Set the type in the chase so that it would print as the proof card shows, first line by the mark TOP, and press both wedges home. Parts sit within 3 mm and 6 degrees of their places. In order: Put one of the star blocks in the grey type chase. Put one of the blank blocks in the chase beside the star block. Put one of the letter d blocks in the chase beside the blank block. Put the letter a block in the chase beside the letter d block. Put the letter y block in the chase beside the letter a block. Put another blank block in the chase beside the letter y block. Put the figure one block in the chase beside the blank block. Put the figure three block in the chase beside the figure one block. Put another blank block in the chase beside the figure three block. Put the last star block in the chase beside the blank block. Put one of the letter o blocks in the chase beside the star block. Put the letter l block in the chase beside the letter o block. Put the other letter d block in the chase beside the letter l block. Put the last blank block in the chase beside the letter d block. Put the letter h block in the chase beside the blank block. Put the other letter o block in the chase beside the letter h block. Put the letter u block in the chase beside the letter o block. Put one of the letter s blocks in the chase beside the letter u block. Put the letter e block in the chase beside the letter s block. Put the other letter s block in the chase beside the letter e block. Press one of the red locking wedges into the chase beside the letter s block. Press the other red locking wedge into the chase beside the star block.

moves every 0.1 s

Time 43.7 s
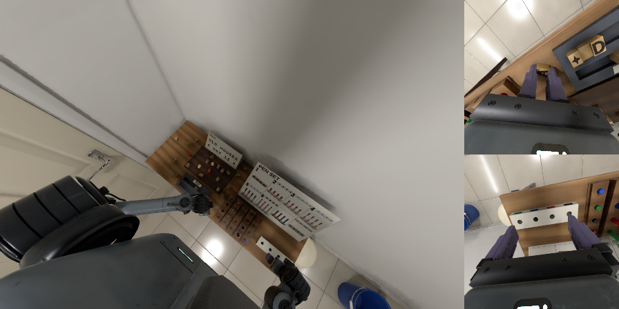C568 R552710198499600500422500562094e489629137 L464740261499600500487500599021e388637254 E537569

L500490499
L500479500500498500500
L496471502499488500500
L492470505498475499500
L487478508498463499500
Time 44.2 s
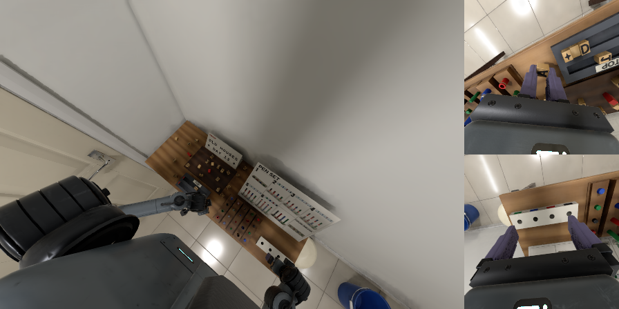C568 R552710198499600500422500562094e489629137 L463728262500600499469501595021e383634245 E537569

L483488511497454499500
L481495513497449498500
L481498512498449497500
L481498514499449497500
L481499515499449497500
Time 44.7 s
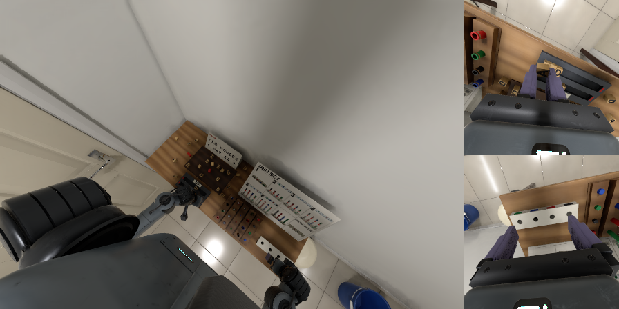C568 R551710198499600500422500562094e489629137 L454724269508600497405508532021e396630210 E537569

L482501514500449497500
L482503514501449497500e529496478
L481505514501450497500e503497494
L481507515502452497500e494498500
L486512514502460497500e499500501
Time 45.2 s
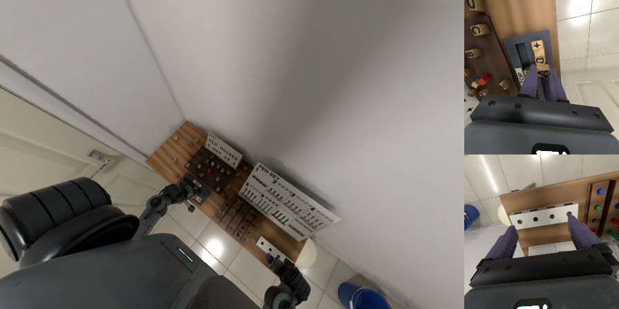C568 R551710198499600500422500562094e489629137 L444726278512599508420514442021e408628200 E537569

L492516511502471498500e500504505
L496517508501484499500e493505510
L499515505e493505510
L500509502e497503506
hold
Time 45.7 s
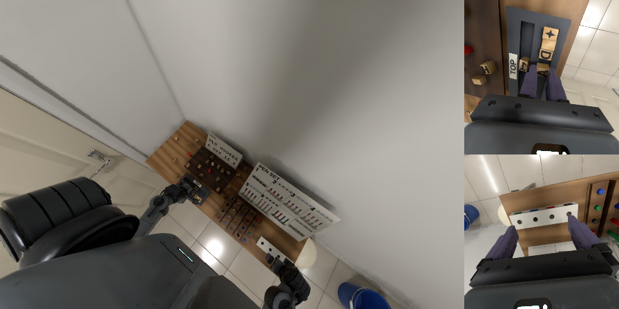C568 R552710198499600500422500562094e489629137 L442734282511599513440517422021e406630204 E537569

hold
hold
L503503498
L505506496
L503506497
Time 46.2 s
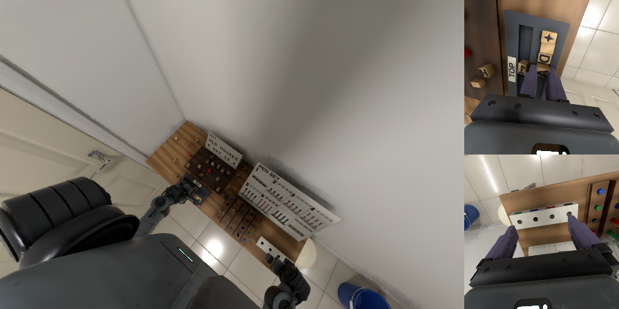C568 R552710198499600500422500562094e489629137 L443735281511599513440517422021e407631204 E537569

L500504498500500501500
L499503499497500503500
L501503500493500505500
L502504500491500507500
L503503499492500507514
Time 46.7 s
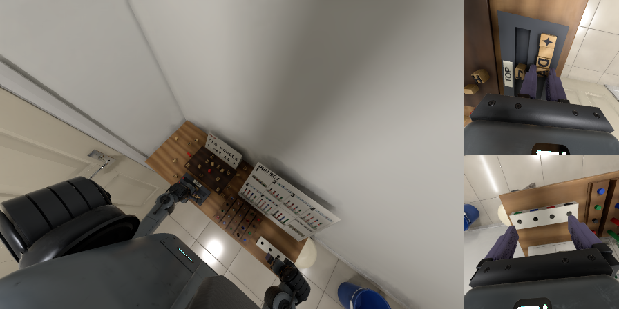C568 R552710198499600500422500562094e489629137 L443738280504600504439506421021e408634208 E537569

L502502500495500504508
L500502500
L500501500499500500500
hold
hold
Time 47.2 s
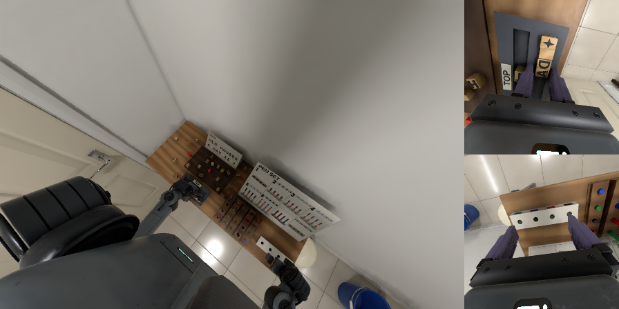C568 R552710198499600500422500562094e489629137 L443738280501600499439500421029e409636210 E537569

hold
hold
hold
L500489500
L503478502
L518477514500498500500
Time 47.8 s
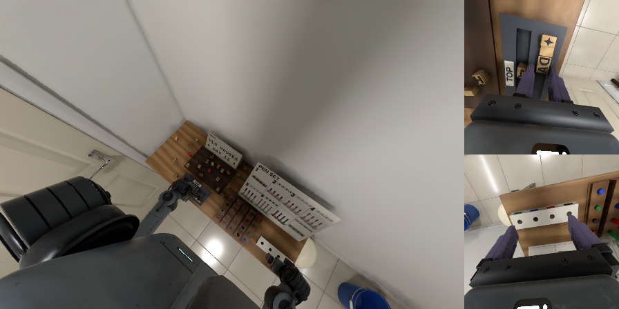C568 R551710198499600500422500562094e489629137 L444734281501600499439500421029e409635209 E537569

L534482530500497500505
L545488541500496500500
L548493544500496500500
L548498544500496501500
L548501544500496500500
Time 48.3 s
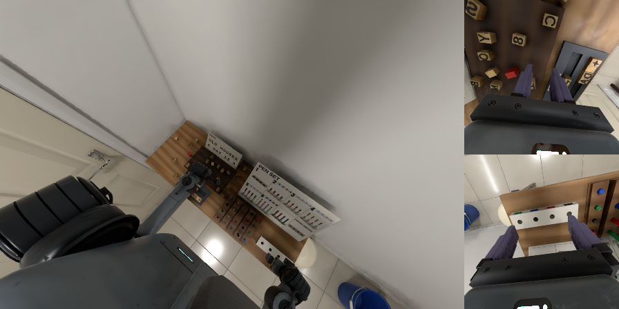C568 R551710198499600500422500562094e489629137 L467728301500600500444500417034e418646228 E537569

L544505541500496500500
L539508534500496500500
L527508524e519505531
L516506515500499500500
L506504506
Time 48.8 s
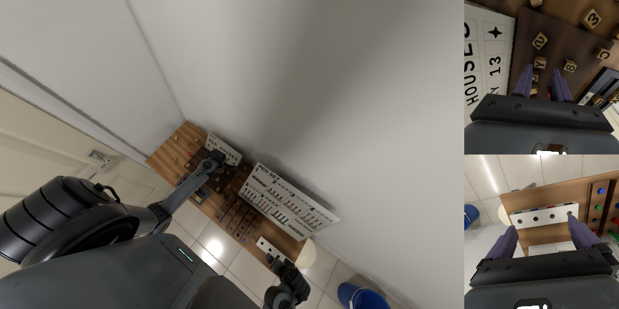C568 R551710198499600500422500562094e489629137 L485731317500600499449499414034e431650248 E537569

hold
hold
hold
L499506501
L499513501
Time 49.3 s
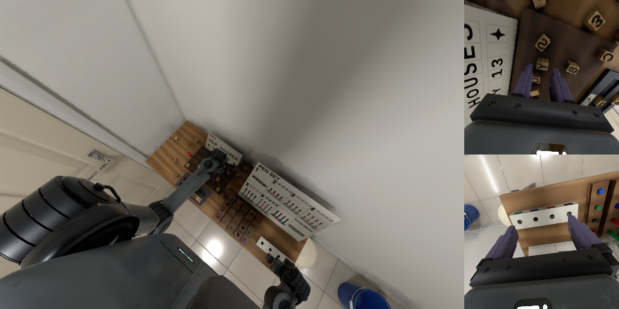C568 R552710198499600500422500562094e489629137 L485733317500600499449499414034e432650248 E537569

L500514500
L500511499
L500507499
hold
hold
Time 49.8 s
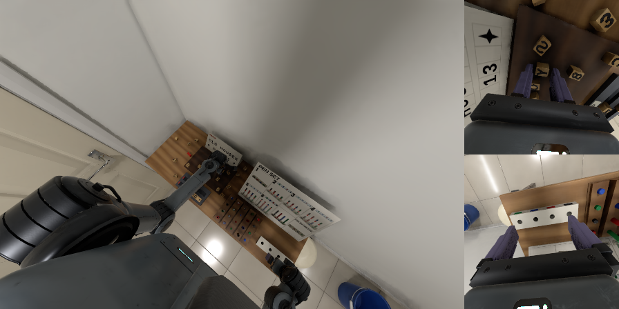C568 R552710198499600500422500562094e489629137 L485738317500600499449499414034e433650249 E537569

L500500500500500500479
hold
hold
L500500501
hold
hold
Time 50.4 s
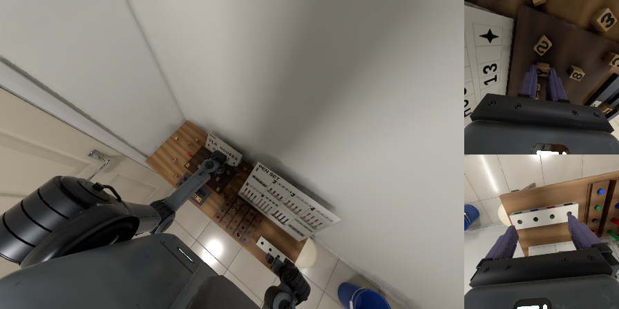C568 R552710198499600500422500562094e489629137 L485738317500600499449499414021e433650249 E537569

hold
L500500500500500500491
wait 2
L500490500
L497480498
L484475490502501499500
L470475480503502498500
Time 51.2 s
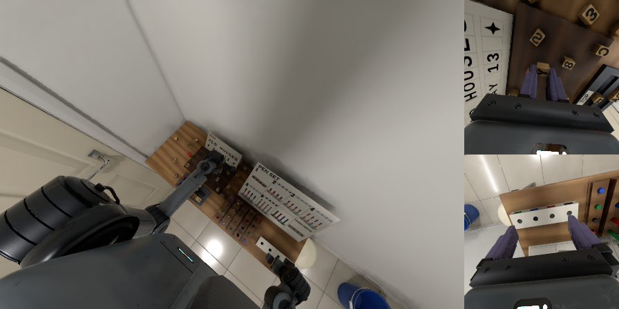C568 R552710198499600500422500562094e489629137 L481729315501600501448502414021e429650245 E537569

L459481470503503498500
L454489465504504498500
L451495463504504497500e474479444
L450499462504504497500e482475444
L451503463504504497500e490473447
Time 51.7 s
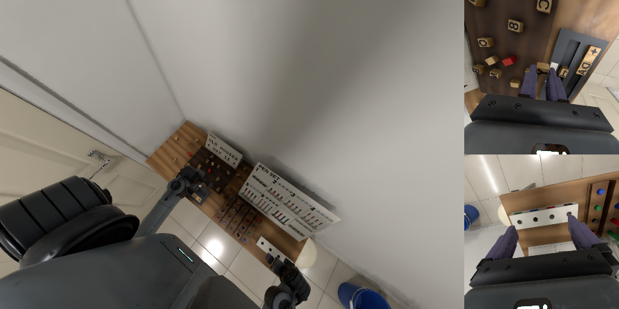C568 R551710198499600500422500562094e489629137 L455724296507599508443511419021e415640216 E537569

L453508464504503497500e491473456
L459513469504503498500e479476474
L467517476503503498500e476482487
L481518488
L495516497
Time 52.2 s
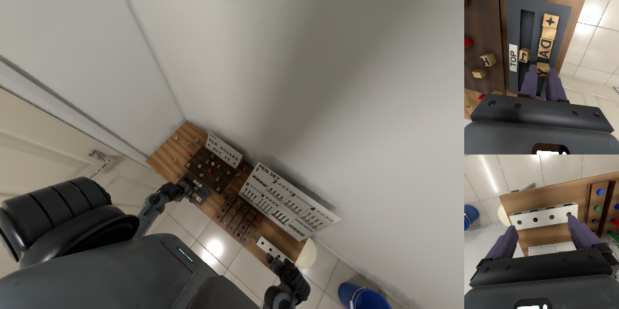C568 R551710198499600500422500562094e490629137 L438732284511599513439517422021e406630204 E537569

L502509502
hold
hold
hold
L503503498
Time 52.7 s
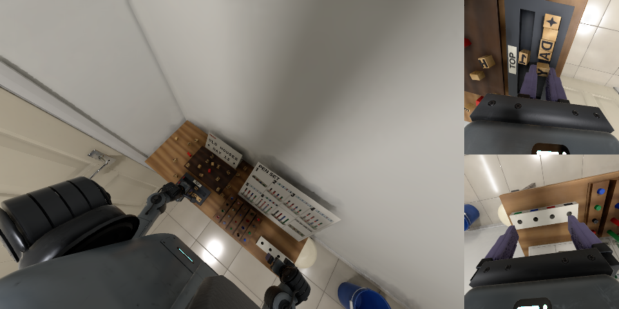C568 R552710198499600500422500562094e489629137 L438734284511599513440517422021e407631205 E537569

L504506497
L503506497
L501504498
L500503500497500503500
L500503502493500506500
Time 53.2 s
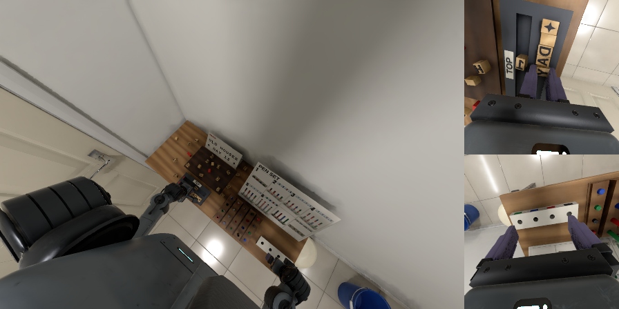C568 R552710198499600500422500562094e489629137 L439737283508599509439512422021e407632206 E537569

L501504501491500507500
L502504500491500506515
L502503499495500504508
L501502499498500502500
hold
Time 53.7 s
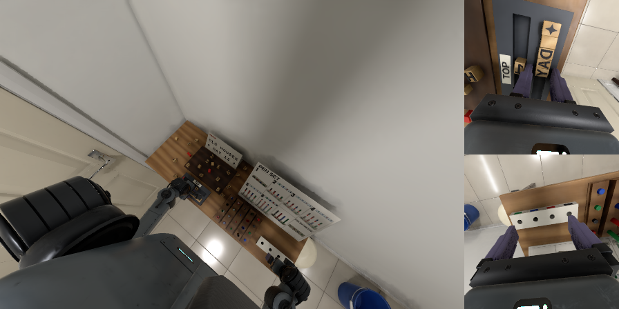C568 R551710198499600500422500562094e489629137 L440738283500600499439499421033e408636212 E537569

hold
hold
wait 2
L500490502
L498481507500499500500
L491481525500496500500
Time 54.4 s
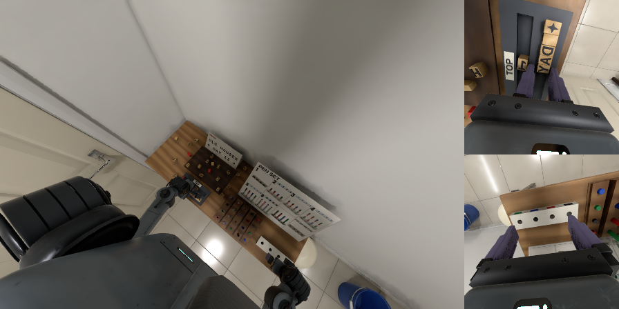C568 R552710198499600500422500562094e489629137 L440734284500600499439500421029e410636210 E537569

L485485545500493500505
L482491556500491500500
L480496558500491500500
L479498558500491500500
L479498558500490500500
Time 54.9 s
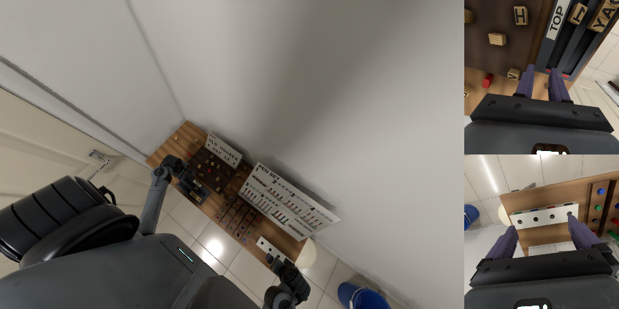C568 R552710198499600500422500562094e489629137 L430730313501600499452500412034e426647228 E537569

L479499557500490500500e502511554
L479499557500491501500
L478498558500491501500
L480499559500491500500
L479500559501491500500
